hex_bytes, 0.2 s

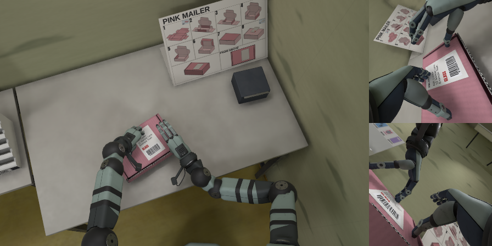R -68 1228 379, -48 52 71, -35 -85 39, 81, tips 13 -4 104, 18 89 104, 4 89 105, -11 90 102. L -176 1258 352, -7 100 -3, -43 -5 -90, 81, tips 12 11 103, 18 -89 104, 3 -90 105, -11 -90 102. Base. Camera 2143, 0 95 33, 100 0 0

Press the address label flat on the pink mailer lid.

7FC7FF8008008008000008008008008008008008008008008008008007CB857806800800800000800800800800800800800800800800800800800800800
